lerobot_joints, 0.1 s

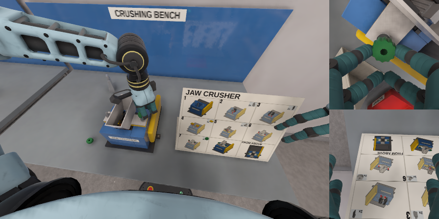R joints 90 99 -56 131 113 -115 -53, 284 -369 271, 0 0 -100, 0 100 0, 112, tips 19 -66 131, 19 66 131, -19 66 131, -19 -66 131. L joints -46 145 61 121 -60 73 108, 371 100 202, 1 0 -100, 81 59 1, 23, tips 19 19 131, 19 -20 131, -19 -8 127, -19 7 127. Torso joints 631. Camera 126 5 543, 60 5 -79, 9 -100 0
{"right_j1.pos": 90.0, "right_j2.pos": 99.2, "right_j3.pos": -56.4, "right_j4.pos": 131.0, "right_j5.pos": 113.5, "right_j6.pos": -114.7, "right_j7.pos": -53.1, "right_grip.pos": 100, "right_thumb_x.pos": 18.6, "right_thumb_y.pos": -65.9, "right_thumb_z.pos": 131.1, "right_index_x.pos": 18.6, "right_index_y.pos": 65.7, "right_index_z.pos": 131.2, "right_middle_x.pos": -18.6, "right_middle_y.pos": 65.7, "right_middle_z.pos": 131.2, "right_ring_x.pos": -18.6, "right_ring_y.pos": -65.7, "right_ring_z.pos": 131.2, "left_j1.pos": -46.1, "left_j2.pos": 144.7, "left_j3.pos": 61.4, "left_j4.pos": 120.5, "left_j5.pos": -59.8, "left_j6.pos": 73.4, "left_j7.pos": 108.0, "left_grip.pos": 20, "left_thumb_x.pos": 18.5, "left_thumb_y.pos": 19.0, "left_thumb_z.pos": 130.6, "left_index_x.pos": 18.6, "left_index_y.pos": -19.9, "left_index_z.pos": 130.9, "left_middle_x.pos": -18.6, "left_middle_y.pos": -7.5, "left_middle_z.pos": 127.1, "left_ring_x.pos": -18.6, "left_ring_y.pos": 7.4, "left_ring_z.pos": 127.0, "t1.pos": 630.8}

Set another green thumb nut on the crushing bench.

{"right_j1.pos": 90.0, "right_j2.pos": 99.3, "right_j3.pos": -56.4, "right_j4.pos": 131.0, "right_j5.pos": 113.5, "right_j6.pos": -114.7, "right_j7.pos": -53.1, "right_grip.pos": 100, "right_thumb_x.pos": 18.6, "right_thumb_y.pos": -65.8, "right_thumb_z.pos": 131.2, "right_index_x.pos": 18.6, "right_index_y.pos": 65.7, "right_index_z.pos": 131.2, "right_middle_x.pos": -18.6, "right_middle_y.pos": 65.7, "right_middle_z.pos": 131.2, "right_ring_x.pos": -18.6, "right_ring_y.pos": -65.7, "right_ring_z.pos": 131.2, "left_j1.pos": -45.6, "left_j2.pos": 144.5, "left_j3.pos": 61.7, "left_j4.pos": 120.0, "left_j5.pos": -59.2, "left_j6.pos": 74.2, "left_j7.pos": 107.4, "left_grip.pos": 7, "left_thumb_x.pos": 18.5, "left_thumb_y.pos": 9.9, "left_thumb_z.pos": 127.6, "left_index_x.pos": 18.6, "left_index_y.pos": -3.4, "left_index_z.pos": 124.9, "left_middle_x.pos": -18.6, "left_middle_y.pos": -5.7, "left_middle_z.pos": 126.5, "left_ring_x.pos": -18.6, "left_ring_y.pos": 4.8, "left_ring_z.pos": 126.0, "t1.pos": 630.8}
